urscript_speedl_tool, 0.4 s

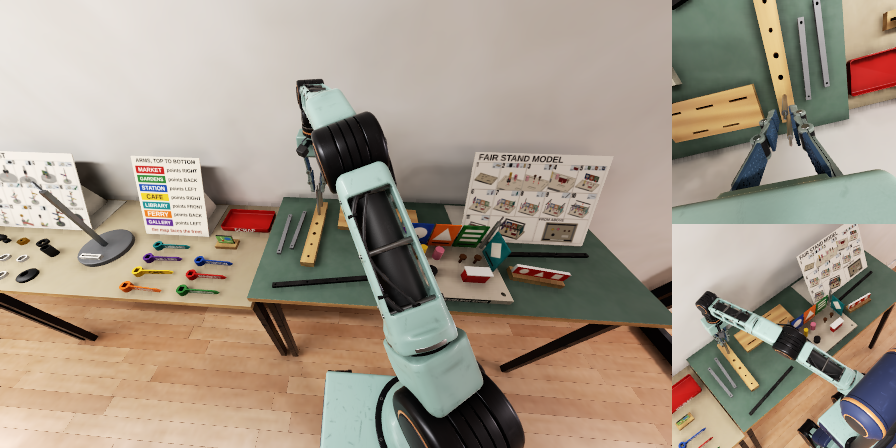R -63 457 633, 0 100 0, -100 0 7, 21. Base. Camera 618, 0 72 70, 100 0 0

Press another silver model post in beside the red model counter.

speedl(in_tool([0.000, 0.000, 0.000, 0.00, 0.00, 0.00]), a=5)
rq_move(255)
set_base([0.000, 0.000, 0.000])
